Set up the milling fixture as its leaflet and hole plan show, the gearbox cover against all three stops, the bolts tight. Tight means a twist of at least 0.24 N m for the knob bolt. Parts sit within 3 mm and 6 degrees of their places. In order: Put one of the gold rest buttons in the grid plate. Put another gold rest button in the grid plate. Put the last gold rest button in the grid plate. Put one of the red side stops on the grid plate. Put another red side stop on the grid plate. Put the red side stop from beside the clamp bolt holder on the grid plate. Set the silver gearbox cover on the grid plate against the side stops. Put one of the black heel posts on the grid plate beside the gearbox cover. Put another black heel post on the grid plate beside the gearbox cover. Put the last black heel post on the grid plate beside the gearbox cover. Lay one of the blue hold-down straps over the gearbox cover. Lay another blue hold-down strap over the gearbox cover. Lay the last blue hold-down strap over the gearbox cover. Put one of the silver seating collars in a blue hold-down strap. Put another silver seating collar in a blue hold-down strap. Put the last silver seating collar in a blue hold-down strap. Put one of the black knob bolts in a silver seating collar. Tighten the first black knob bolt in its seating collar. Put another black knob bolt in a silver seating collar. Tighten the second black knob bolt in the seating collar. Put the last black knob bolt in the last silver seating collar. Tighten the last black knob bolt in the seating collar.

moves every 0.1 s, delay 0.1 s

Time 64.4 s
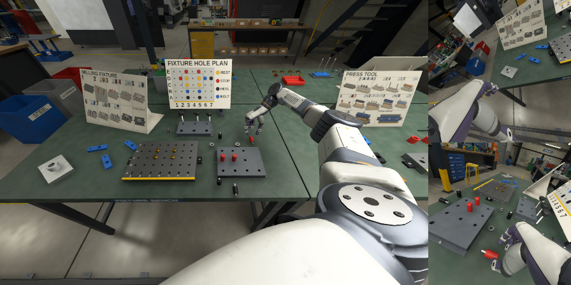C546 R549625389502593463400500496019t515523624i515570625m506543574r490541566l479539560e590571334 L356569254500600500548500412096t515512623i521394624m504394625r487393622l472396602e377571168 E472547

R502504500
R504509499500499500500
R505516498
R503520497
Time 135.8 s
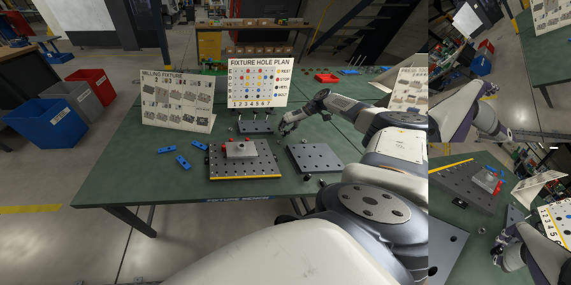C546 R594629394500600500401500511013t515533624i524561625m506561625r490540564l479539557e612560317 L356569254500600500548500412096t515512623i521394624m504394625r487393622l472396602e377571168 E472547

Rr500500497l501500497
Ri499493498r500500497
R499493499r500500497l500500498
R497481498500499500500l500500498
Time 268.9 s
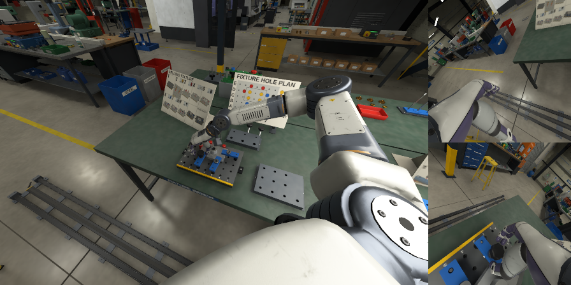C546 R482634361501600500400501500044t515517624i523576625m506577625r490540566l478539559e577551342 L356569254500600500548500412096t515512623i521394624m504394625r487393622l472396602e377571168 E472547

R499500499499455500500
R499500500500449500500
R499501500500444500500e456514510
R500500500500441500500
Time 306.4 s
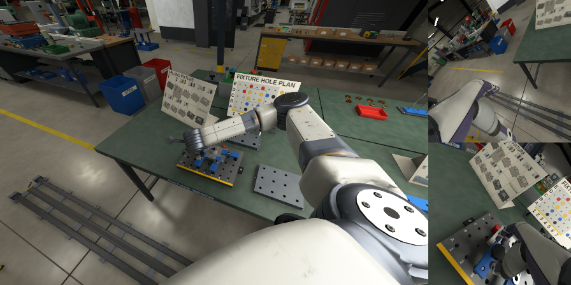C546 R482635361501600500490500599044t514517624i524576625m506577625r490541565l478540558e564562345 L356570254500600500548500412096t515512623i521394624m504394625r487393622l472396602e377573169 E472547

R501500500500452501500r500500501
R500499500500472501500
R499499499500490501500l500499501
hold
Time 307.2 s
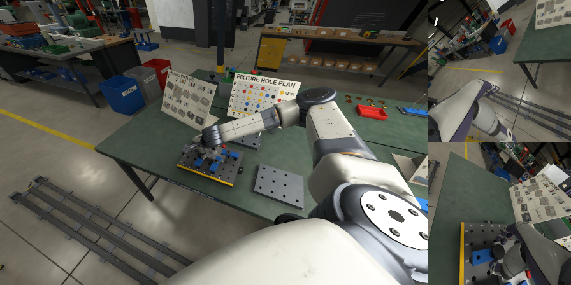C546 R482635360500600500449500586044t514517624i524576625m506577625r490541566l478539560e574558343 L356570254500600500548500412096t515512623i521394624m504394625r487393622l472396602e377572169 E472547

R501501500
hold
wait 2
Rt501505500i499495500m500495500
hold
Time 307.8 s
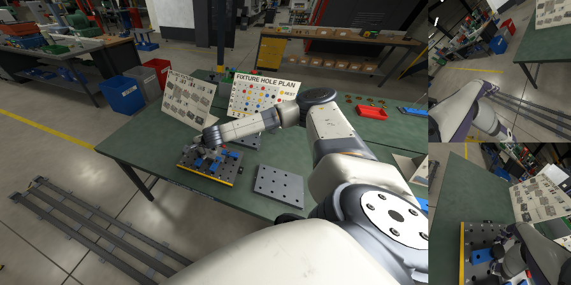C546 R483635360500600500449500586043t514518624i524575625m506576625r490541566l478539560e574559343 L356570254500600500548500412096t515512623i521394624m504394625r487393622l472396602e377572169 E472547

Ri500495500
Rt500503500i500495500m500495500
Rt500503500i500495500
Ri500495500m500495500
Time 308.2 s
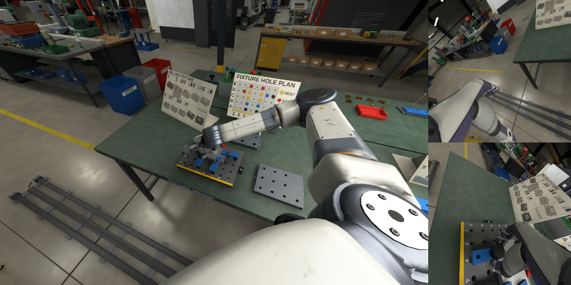C546 R483635360500600500449500586031t515522624i524568626m506569625r490541566l478539560e574559343 L356570254500600500548500412096t515512623i521394624m504394625r487393622l472396602e377572169 E472547

Rt500499500i500499500m501500500
Rt501512497i499494498m500495498r500500499l501500499
Rt502526492i498488496m500489495r500500497l501500497
Rt504536487i498483494m499483493
Rt503534488r500500497
Rt503534487i498482494m499483493r500500497l501501497
R500499501500503500500
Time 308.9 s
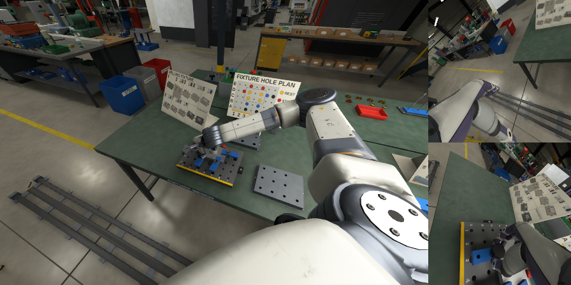C546 R483635360500600500449500586027t515525624i524567625m506568625r490540563l479539557e574559343 L356570254500600500548500412096t515512623i521394624m504394625r487393622l472396602e377572169 E472547

R500499501500510500500r500500497
R500499501500516500500r500501497l500500498
R500499501500519500500
R500500501500520500500t506534487r500501497l500500498
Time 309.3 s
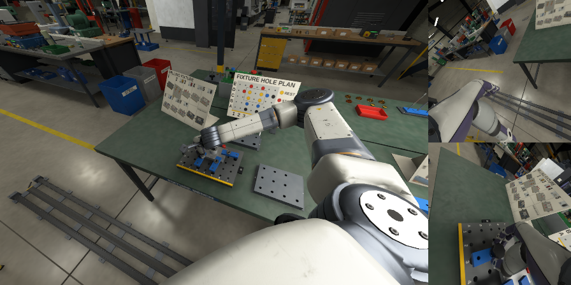C546 R483635360500600500458500591027t514525624i525566625m506568625r490541560l479540554e572560343 L356570254500600500548500412096t515512623i521394624m504394625r487393622l472396602e377572169 E472547

R501499501500520500500e483503504
R501499501500521499500
R501500501500520499500t509534487r500501499l500501499
R501500501500517500500
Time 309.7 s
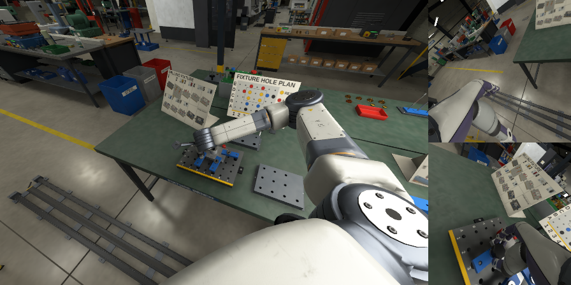C546 R482635360500600499482500598026t512526624i525565625m506568625r490541557l479540552e567561345 L356570254500600500548500412096t515512623i521394624m504394625r487393622l472396602e377572169 E472547

R501499500500511500500
hold
Rt510534486m500482493r499501499l500501499
hold
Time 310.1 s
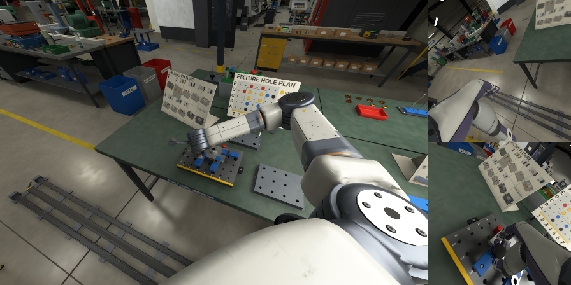C546 R482635360500600499498501600026t512526624i525565625m506568625r490542557l478541551e563563345 L356570254500600500548500412096t515512623i521394624m504394625r487393622l472396602e377572169 E472547

hold
R501500500500506500500
R501500501500513500500t511534486
R501500500500518500500
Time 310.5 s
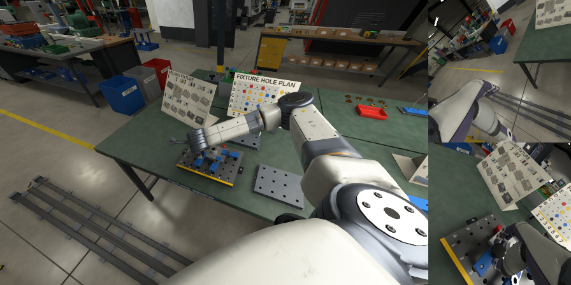C546 R482635360500600500502500600026t512526624i526566625m506568625r489543556l478542551e562563345 L356570254500600500548500412096t515512623i521394624m504394625r487393622l472396602e377572169 E472547

R501499500500519500500e484502502
R501500500500518500500
R501500500500517499500
R501499500500512499500t513535486i495483494
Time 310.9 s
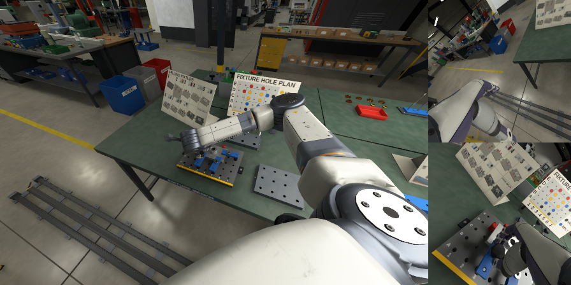C546 R483635360499600500525500597026t512526624i526565625m507568625r489543556l478542551e557564346 L356570254500600500548500412096t515512623i521394624m504394625r487393622l472396602e377572169 E472547

hold
hold
hold
R501500500500508500500
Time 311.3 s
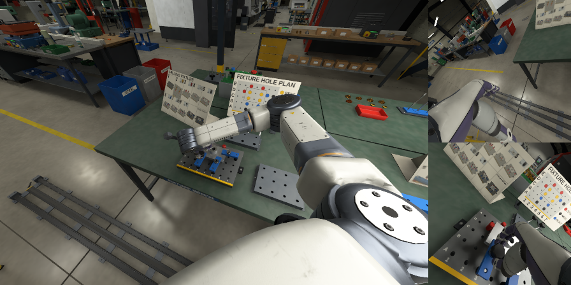C546 R483635360500600500532500595026t512525624i524566625m507568625r489543556l478542551e555565346 L356570254500600500548500412096t515512623i521394624m504394625r487393622l472396602e377572169 E472547

R500500500500515500500t514535485i497482494
R500500500500514500500
hold
hold
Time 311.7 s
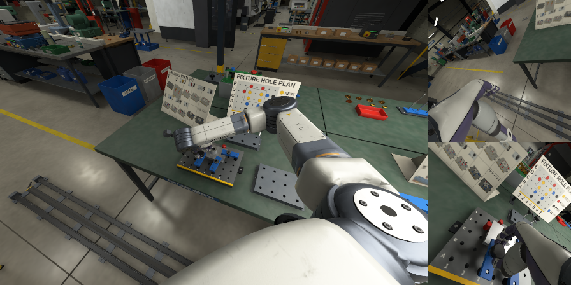C546 R483635361500600500544500590026t512525624i524566625m507568625r489543556l478542551e552567346 L356570254500600500548500412096t515512623i521394624m504394625r487393622l472396602e377572169 E472547

Rt515535485
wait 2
Rt509519495i498491497m499491497
Rt499500500i500499500m500499500
Rt500498500i500502500m500502500
Rt500496500i500504500m500504500
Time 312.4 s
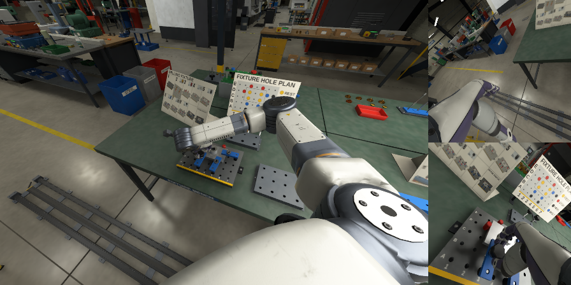C546 R483635361500600500544500590029t512524624i524567625m507568625r489543556l478542551e551567346 L356570254500600500548500412096t515512623i521394624m504394625r487393622l472396602e377572169 E472547

Rt502490500i500511500m500510500r500499502l500499501
Rt503487500i499515500m500513500r501497503l501498505
Rt502491500i499510500m500508500r500499505l500499504
Rt501497500i499504500r500499503l501498504
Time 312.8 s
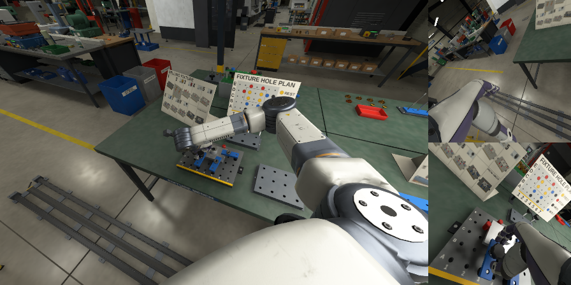C546 R483635361500600500545500589047t513515624i524577625m507578625r490542557l478541552e551567346 L356570254500600500548500412096t515512623i521394624m504394625r487393622l472396602e377572169 E472547

Rt501501500i500499500r500500502l501499504
Rr500501504l501499504
R501492501r500501504l500501503
R503479502500499500500l500500502
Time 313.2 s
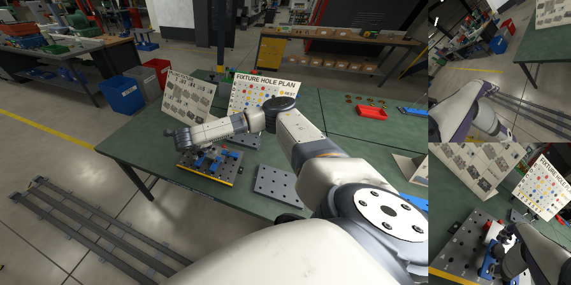C546 R483635361500600500545500589053t515512624i524580625m507581625r490541562l479539558e551567346 L356570254500600500548500412096t515512623i521394624m504394625r487393622l472396602e377572169 E472547

R512473510500494500500r500500502e519482501
R525478520500487500500r500499501e539480498
R537488531500481500500e555482493
R542495534500479500500r500499501e560487488
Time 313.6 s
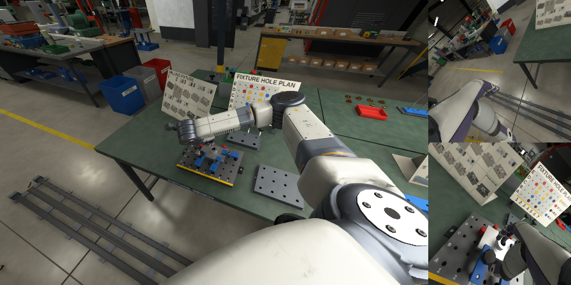C546 R487628364500600500539500592053t515513624i524580625m507581625r490541565l478539560e558562346 L356570254500600500548500412096t515512623i521394624m504394625r487393622l472396602e377572169 E472547

R543499535500478500500e558489484
R542500535500478500500e554492481
R541500534500478501500e549492479
R541499535500478501500
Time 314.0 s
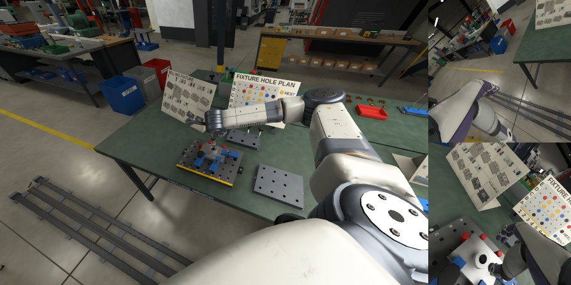C546 R502626377500600499511501599053t515513624i524580625m507581625r490540566l478539560e579557341 L356570254500600500548500412096t515512623i521394624m504394625r487393622l472396602e377572169 E472547

R542499535500478501500
R542500535501478500500
R542500535501478500500
R542500535500478500500
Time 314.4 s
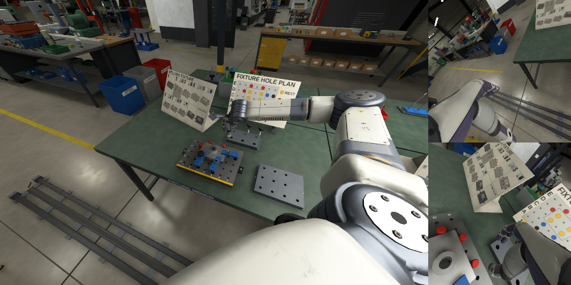C546 R518626391500600499482501598053t515513624i524580625m507581625r490540566l478539560e595555333 L356569254500600500548500412096t515512623i521394624m504394625r487393622l472396602e377572169 E472547

R542500535500478500500
R541500534500478500500e509496493
R542500534501479500500
R541499535501479500500
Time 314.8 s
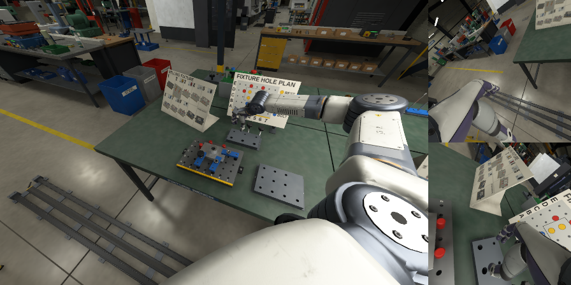C546 R533626404501600499454501589053t515513624i524580625m507581625r490540566l478539560e602554328 L356569254500600500548500412096t515512623i521394624m504394625r487393622l472396602e377572169 E472547

R540501533500479500500
R536501531500480500500
R530504525501483501500
R519510517501489501500
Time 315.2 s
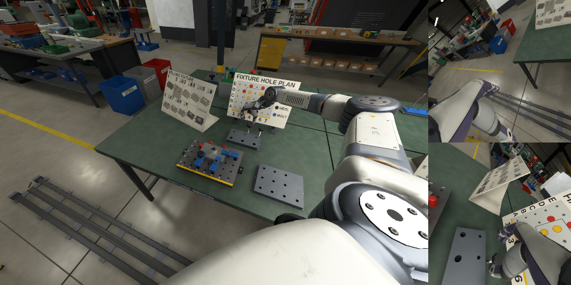C546 R548626417501600499433501574053t515513624i524580625m507581625r490540566l478539560e599557330 L356570254500600500548500412096t515512623i521394624m504394625r487393622l472396602e377572169 E472547

R510513508501494500500
hold
hold
hold
